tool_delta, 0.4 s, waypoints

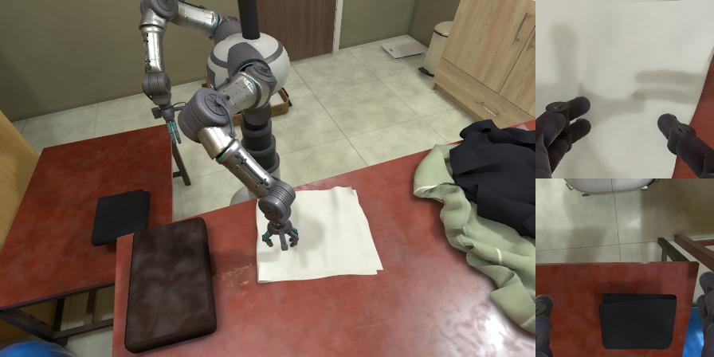R -346 611 782, 0 100 0, 29 0 -96, 83, tips 0 -50 96, 8 49 97, -8 49 97. L -19 676 400, 0 100 1, -100 0 -8, 40, tips 0 26 96, 8 -26 97, -8 -25 97. Camera 1472, -6 74 67, 100 8 0

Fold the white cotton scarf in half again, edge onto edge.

R500500500 L556553500499500501499i500500500m500501500
